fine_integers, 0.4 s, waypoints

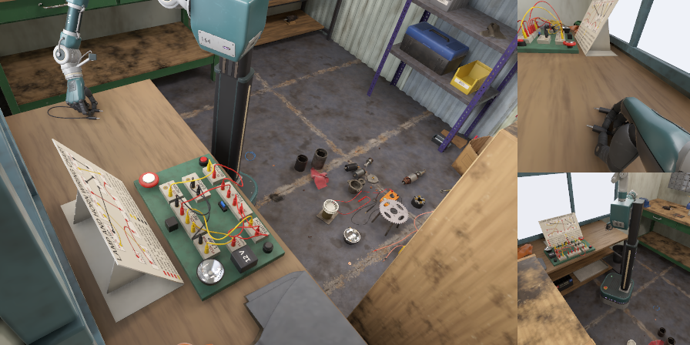R 293 -391 776, -17 42 -89, 92 38 0, 0, tips 18 35 106, 19 56 107, 7 43 65, -9 40 58, -21 40 52. Base. Camera 1112 546 1791, -64 -19 -74, -43 89 14
29271,-39065,77574,-15159,-22641,-3689,0,1785,3476,10552,1867,5590,10710,660,4337,6476,-943,4010,5780,-2103,4014,5241,0,0,0

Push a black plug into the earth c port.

29300,-39084,77620,-15151,-22630,-3674,38,1806,4242,10229,1985,4847,10407,661,4540,6269,-1005,4328,5550,-2085,4071,5152,-3,0,-2
